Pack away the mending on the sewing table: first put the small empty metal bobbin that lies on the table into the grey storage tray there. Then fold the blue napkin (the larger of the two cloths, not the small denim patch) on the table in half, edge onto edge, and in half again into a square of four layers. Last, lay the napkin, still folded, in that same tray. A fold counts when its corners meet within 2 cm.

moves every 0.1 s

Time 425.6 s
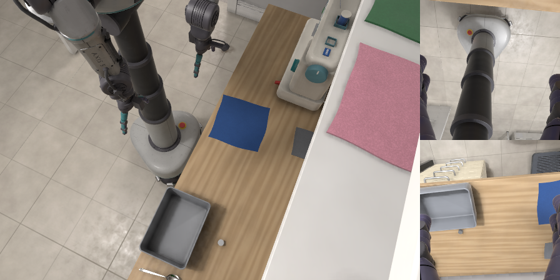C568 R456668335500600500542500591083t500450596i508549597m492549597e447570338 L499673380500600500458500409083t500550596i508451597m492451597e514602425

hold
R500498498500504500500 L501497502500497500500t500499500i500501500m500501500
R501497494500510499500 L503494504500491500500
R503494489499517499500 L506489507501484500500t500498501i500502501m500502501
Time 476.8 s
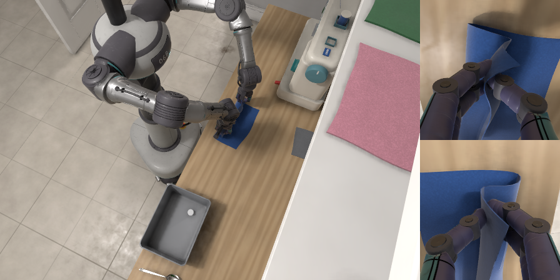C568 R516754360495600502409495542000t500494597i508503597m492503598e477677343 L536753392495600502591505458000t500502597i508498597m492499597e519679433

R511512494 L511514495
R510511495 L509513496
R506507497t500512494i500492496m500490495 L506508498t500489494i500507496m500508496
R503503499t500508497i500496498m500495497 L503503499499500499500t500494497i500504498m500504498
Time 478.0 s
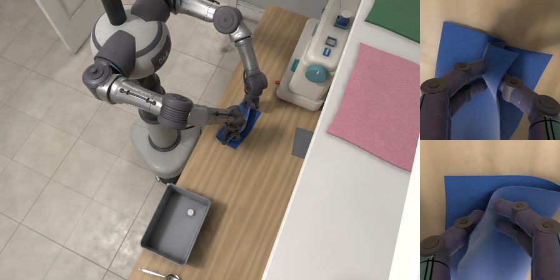C568 R523759356500600500409500542006t500491596i508509597m492508596e479684346 L543759389501600500591499458003t500507595i508493596m492493596e518687430

R508499497498500496500t500495500i500505500m500505500 L508500496498500497500t500506501i500495501m500494501
R507500497498500496500t500498500i500502500m500502500 L507499497499500496500t500502500i500498500m500498500
R505500498t500495500i500505500m500505500 L505499498499500497500t500504500i500495500m500496500
R504500498499500499500t500493500i500507500m500507500 L504500498499500498500t500506500i500493500m500494500
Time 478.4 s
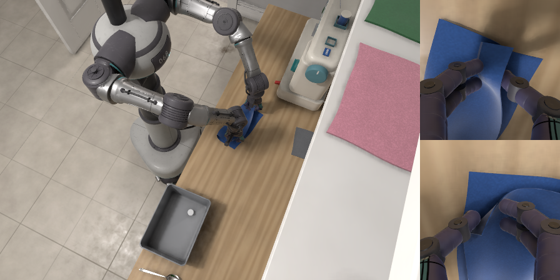C568 R527759355505600498409505542014t500487596i508512597m492512596e479685347 L546759388505600498591494458011t500511596i508490597m492489597e517688429

Rt500492500i500508500m500509500 Lt500510500i500490500m500490500
R500500500500500499500
Ri500504500
hold
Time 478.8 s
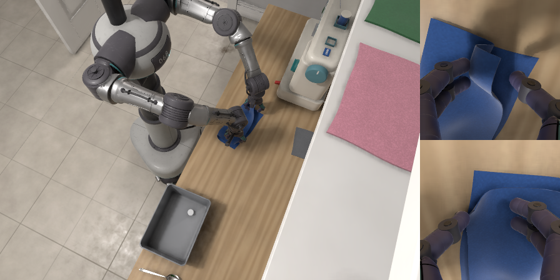C568 R527759355506600497409507542029t500479596i508520597m492520596e479685347 L546759387506600497591493458029t500520596i508481597m492480597e517688429

hold
hold
R499497500t500498500i500501500m500501500 L499496501t500501500i500498500m500499500
R499495500i500502500m500502500 L498491501t500502500m500498500
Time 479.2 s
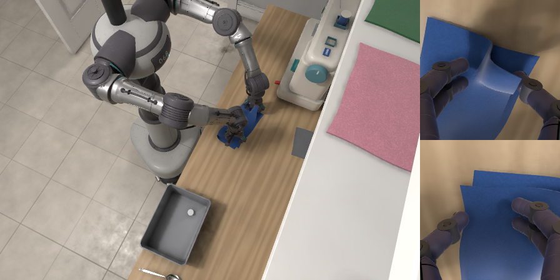C568 R527759355506600497409507542031t500479596i508521597m492521596e479684347 L546758387506600497590493458031t500521596i508479597m492479597e517687429

R498493501t500496500i500503500m500503500 L496486502t500504500i500496500m500496500
R497492501t500498500i500502500m500502500 L495484504t500502500i500498500m500498500
R497491502t500495500i500505500m500505500 L494485509499500499500t500504500i500496500m500496500
R498490503t500498500i500502500m500502500 L493487513499500498500t500502500i500498500m500498500
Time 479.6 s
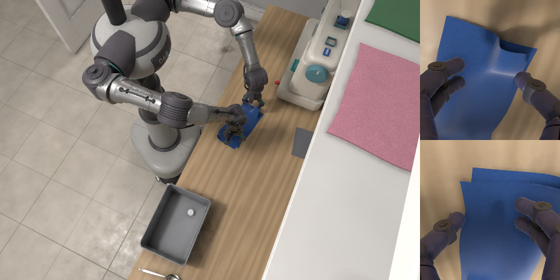C568 R526755355506600497409507542037t500475596i508523597m492524596e479681346 L544752389507600497590492458037t500524596i508476597m492477597e519680432

R498491504500502501500t500496500i500505500m500505500 L493488517499500498500t500505500i500495500m500495500
R499492505500506501500t500499500i500502500m500502500 L493490520499500497500t500501500i500499500m500498500
R500494506500515501500t500495500i500505500m500505500 L493491521498500497500t500504500i500496500m500496500
R501496507500523501500t500498500i500501500m500501500 L492492521498500497500t500501500i500498500m500499500
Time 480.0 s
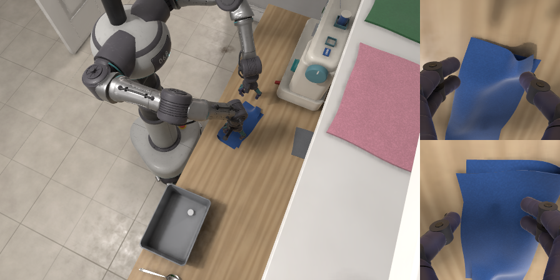C568 R526752357505600497415506552044t500472596i508527597m492528596e479678347 L541748397511599495590488458043t500528596i508473597m492473597e519671440

R502497509501527501500t500495500i500504500m500504500 L492491520499500497500t500505500i500495500m500495500
R502498511501528500500t500499500i500501500m500501500 L493491520499500497500t500501500i500499500m500499500e495479512
R502499511501528500500t500496500i500505500m500504500 L493491520498500497500t500504500i500496500m500496500e494480511
R502499511501528501500t500499500i500501500m500501500 L493491520498500497500t500501500i500499500m500498500e494482513
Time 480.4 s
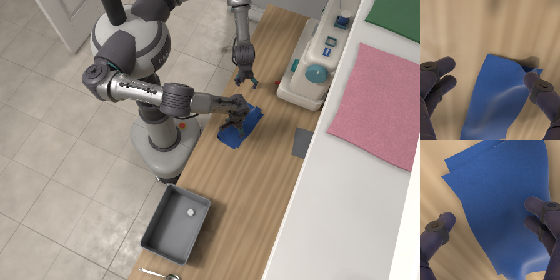C568 R527751362503600497443504582050t500469596i508530597m492530596e481677352 L538744406516598492589482459049t500531596i508470597m492470597e518662446

R502499511501528501500t500496500i500504500m500504500 L492492520499500497500t500505500i500495500m500495500e494484513
R502498511501528500500t500499500i500501500m500501500 L492492520499500496500t500501500i500499500m500499500
R502498510501528500500t500496500i500504500m500504500 L493491521499500496500t500504500i500496500m500496500
R503499510501528500500t500499500i500501500m500501500 L493491521499500497500t500501500i500499500m500499500
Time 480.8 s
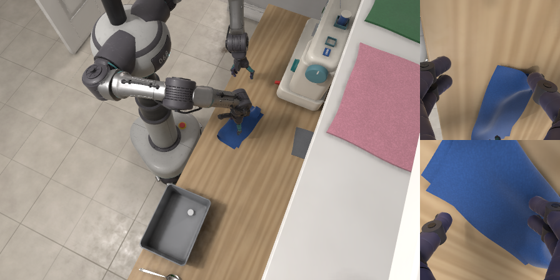C568 R528751366501600498482503598055t500466596i508533597m492533596e482677356 L535740415521597490588477459055t500534596i508467597m492467597e514655451

R503499511501528500500t500496500i500504500m500504500 L493492520498500497500t500504500i500496500m500496500
R502499511502528500500t500500501i500501500m500501500 L492492519498500497500t500501500i500499500m500499500
R502499510502526500500t500497500i500504500m500504500 L493492518499500497500t500504500i500496500m500496500
R502499509501523500500t500499500i500501500m500501500 L494493516499500497500t500501500i500499500m500499500
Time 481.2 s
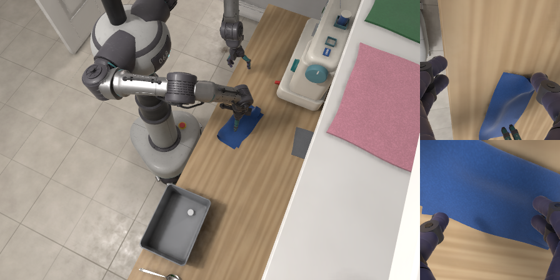C568 R529750371500600500523500597060t500464596i508536597m492535597e483678360 L532737423526596488587472460061t500536596i508465597m492464597e511650459

R501499507500518500500t500496500i500504500m500504500 L495494513t500504500i500496500m500496500
R501499504500512500500t500494500i500506500m500506500 L496496509499500499500t500507500i500493500m500493500
R500499502t500491500i500509500m500510500 L498498504t500510500i500490500m500490500
R500500501500502499500t500490500i500510500m500511500 Lt500510500i500490500m500490500
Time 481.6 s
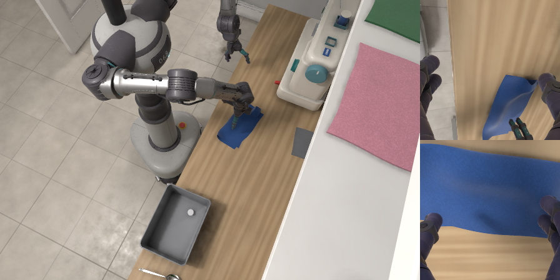C568 R529750373500600500541500591073t500457596i508542597m492542597e483678362 L530735427528595486586469460075t500543596i508457597m492457597e509649464

hold
Ri500504500m500503500
Li500499500
R499499500501500500500 L500501498501500501500
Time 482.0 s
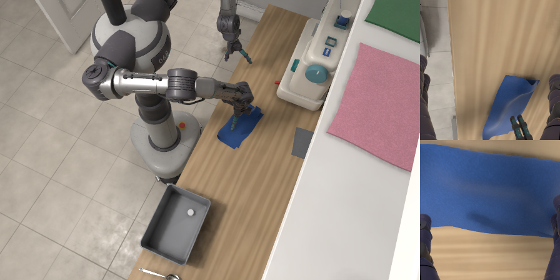C568 R529750373501600500542500591083t500450596i508549597m492549597e483678363 L530735427528595486586469460083t500550596i508451597m492451597e509649464

R497499499502501500500 L501504493502501503500
R496500498503503499500 L501508486503503506500
R495500497504504498500e497496486 L501512478505505509500
R493499497505505497500e496493484 L502515472506507512500
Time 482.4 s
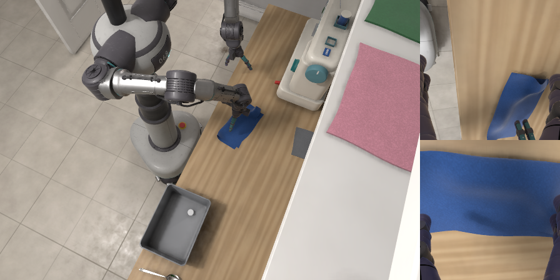C568 R528750373501600503545496589083t500450596i508549597m492549597e482676359 L531738423521597489587477456083t500550596i508450597m492451597e512651455

R491500497507507496500e494489485 L502517468507508514500
R490500497507508496500 L501518467507508515500
R490500496507507496500 L500519468507507514500
R491500497507507496500 L501519471507507512500
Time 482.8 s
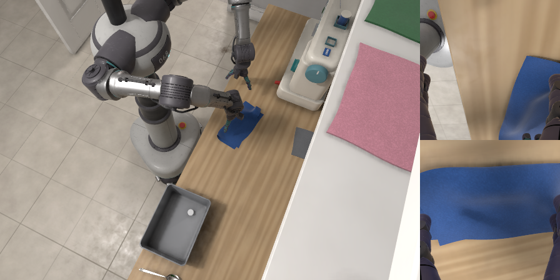C568 R524750371508599512553485584083t500450596i508549597m492549597e480671353 L531746409499600499584500445083t500550596i508450597m492451597e519666446

R492502498505506497500 L503518477505505509500
R494504499503503498500 L504517485503503505500
R495506501 L505517491
R495508502 L506514493
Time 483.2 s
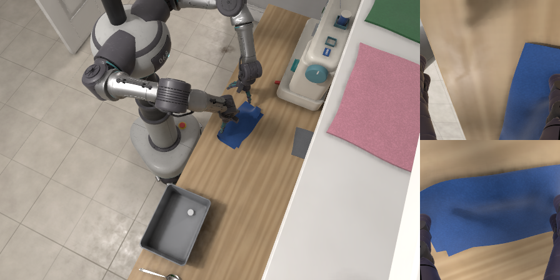C568 R521752371513597518558477578083t500450596i508549597m492549597e479671350 L533755400488599506579513440083t500550596i508450597m492451597e520678438

R496507502 L507507494500500500500
R496505503 L508502495
R496505503 L509501494
R496505503 L509502494
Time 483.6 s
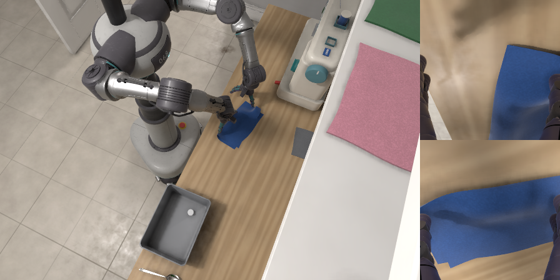C568 R520755372513597518558477579083t500450596i508549597m492549597e479671351 L536757398488599506579514440083t500550596i508450597m492451597e520682435

R496505503 L508502494
R496505503 L507503495
R496506503 L506505495
R496506502 L505506496
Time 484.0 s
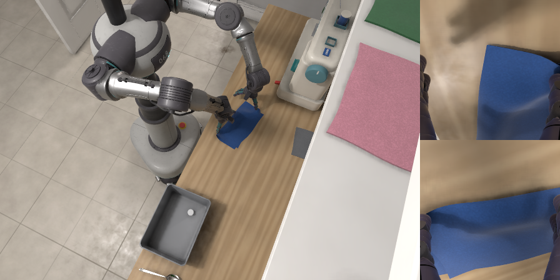C568 R518757373513597518558478579083t500450596i508549597m492549597e480672352 L539758395488599506579514441083t500550596i508450597m492451597e519686432

R497506502 L504506497
R497505502 L503505498
hold
hold
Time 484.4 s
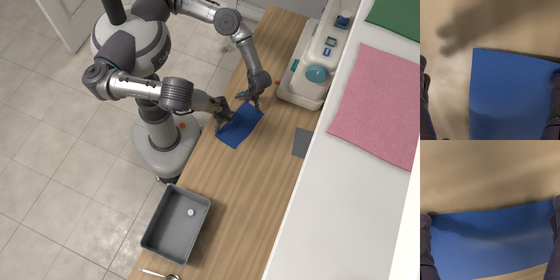C568 R517759374513597518558477579083t500450596i508549597m492549597e480673353 L541761394488599506579514440083t500550596i508450597m492451597e518689431

hold
R501493501498501501500 L501492502499499498500
R504488501496502503500 L501484505497498496500
R514490501494502505500 L500478513496496493500
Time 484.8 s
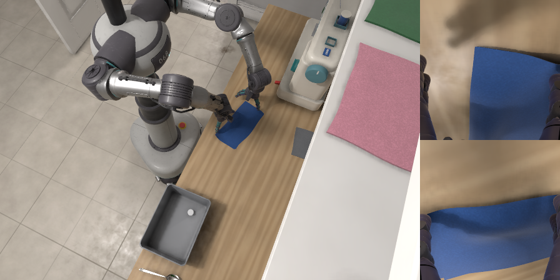C568 R518757374511598515559481578083t500450596i508549597m492549597e480671354 L541757395491599504580510441083t500550596i508450597m492451597e519685433

R525496501492502506500 L497474521495495491500
R531503501491502506500 L493474530494494489500
R530508502492502506500 L490476537493494488500e493451533
R522510502495501504500 L488477540494494489500
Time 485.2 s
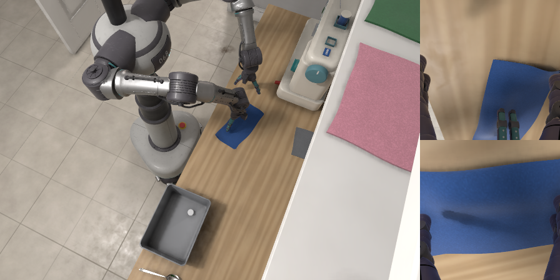C568 R529758374502600503563496578083t500450596i508549597m492549597e484683363 L539746407507600495585491449083t500550596i508450597m492451597e519666447

R513510500497501502500 L487478540494494489500
R507511499 L488480536495494489500
R503511500499500500500 L490483532496495491500
R501507500 L492487524497496494500
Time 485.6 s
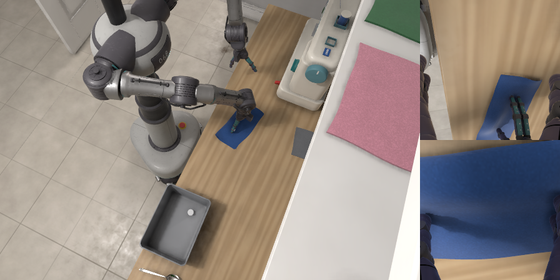C568 R533763374500600500563500578083t500450596i508549597m492549597e484695368 L535738423524596488586474457083t500550596i508450597m492451597e511649454

L494491516498497496500
L497496508499498497500
hold
hold
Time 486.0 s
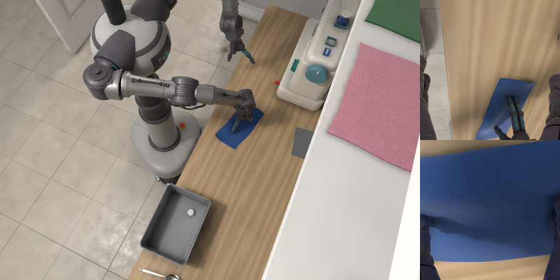C568 R533763374500600500563500578083t500449596i508549597m492549597e484696368 L533735427528595487586469461083t500550596i508450597m492451597e509647458

hold
R500501500
R500503500t500501500
R499503500500498500500
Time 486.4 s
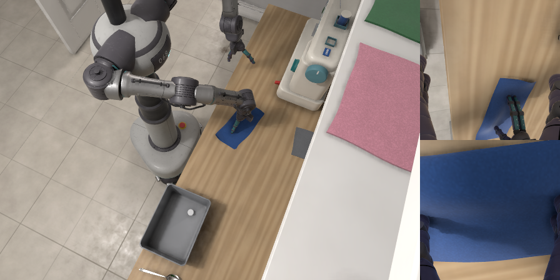C568 R533763374500600500563500578083t500449596i508550597m492549596e483696369 L533735427528595487586469460083t500550596i508450597m492451597e509647458

R499502500500495500500i500499500
R498502500500492500500t500502501
R497502501500488500500 L500499500
R497502501500484500500m500499501
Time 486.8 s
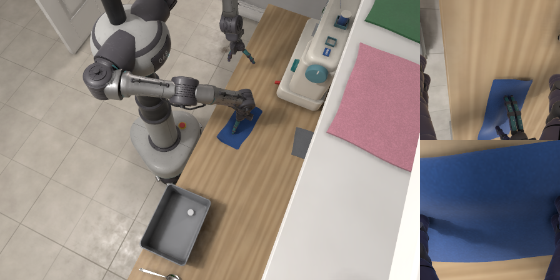C568 R533763375500600500554500584083t500449595i508550596m492550596e484695368 L533735427528595487586469460083t500550596i508450597m492451597e509646458

R497502501500483500500t500503501
R496502501500482500500i500498500
R496502501500481500500t500503501i500498501
R496502501500481500500m500498501
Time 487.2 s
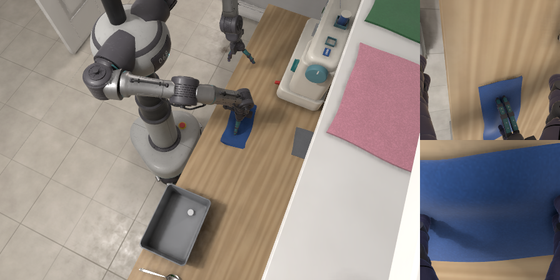C568 R532763375500600500527500596083t500450596i508550596m492551596e484693367 L533735427528595487586469460083t500550596i508450597m492451597e508646458

R497502502500482500500
R497502502500481500500i500498501m500497501
R496502501500481501500
R496502501500482501500
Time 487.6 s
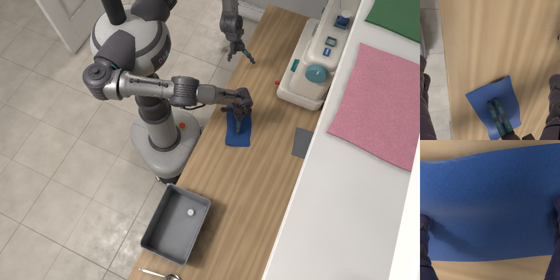C568 R530763376500600500500500600083t500450596i508550596m492550596e484691366 L533735427528595487586469460083t500550596i508450597m492451597e508646458

R497502501500482500500t500502502
R497502501500481500500i500497501m500497502
R496502501500481500500
R496502501500481500500
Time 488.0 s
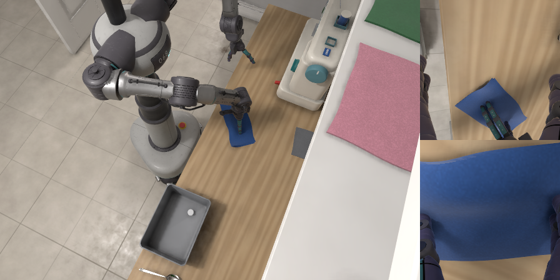C568 R529763376500600500474500596083t500450597i508548597m492549597e484690365 L533735427528595487586469460083t500550596i508450597m492451597e508646458

R497502501500481500500
R497502502500481500500t500502500i500501500m500498500
R496502502500482500500
R496502501500482500500
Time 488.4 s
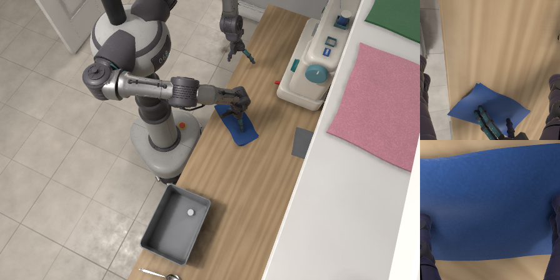C568 R528763377500600500449500586083t500450596i508549597m492549597e484689364 L533735427528595487586469460083t500550596i508450597m492451597e508646458

R497502501500481500500t500502500
R497502501500481500500
R496502501500481500500
R496502502500481500500
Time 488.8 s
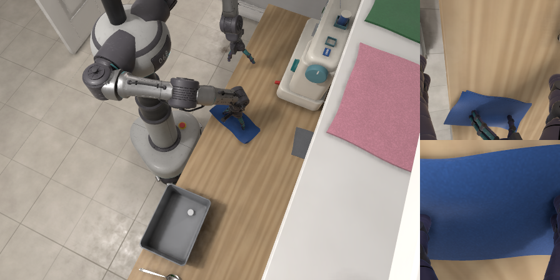C568 R527763377500600500427500569083t500450596i508550597m492549597e484688363 L533735427528595487586469460083t500550596i508450597m492451597e508646458

R496502502500482500500 L500500500
R495502502500482500500
R495502502500483500500m500497501
R496502501500486500500
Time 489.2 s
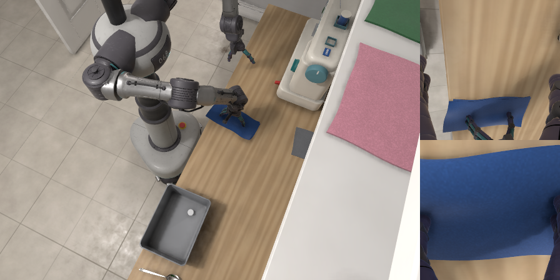C568 R525763378500600500413500549083t500450595i508549597m492549597e484687362 L533735427528595487586469460083t500550596i508450597m492451597e508646458

R497502501500490500500
R498502501500494500500
Rt500502502
Rm500498501
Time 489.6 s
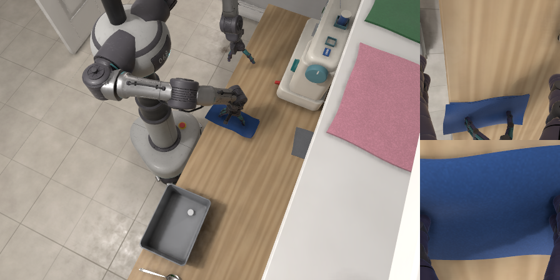C568 R525763378500600500410500543083t500450596i508549597m492549597e484687361 L533735427528595487586469460083t500550596i508450597m492451597e508646458

hold
R499502500500499500500t500502501
hold
Ri500500499
R500500500500500500500t500502500i500499499
